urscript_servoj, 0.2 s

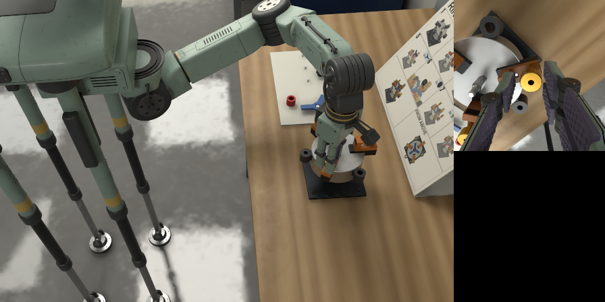R joints -22 105 69 97 -109 -108 145, 642 -233 160, 0 0 -100, -73 -69 0, 31. Torso joints 605. Base. Camera 408 -854 1009, 1 61 -79, 100 -6 -4
servoj([-0.3773, 1.8386, 1.1990, 1.6895, -1.9009, -1.8909, 2.5367])
rq_move(188)
set_torso([0.605])
set_base([0.000, 0.000, 0.0000])

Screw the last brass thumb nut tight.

servoj([-0.3932, 1.8814, 1.2329, 1.6886, -1.9351, -1.8499, 2.2556])
set_base([0.000, 0.000, -0.0002])
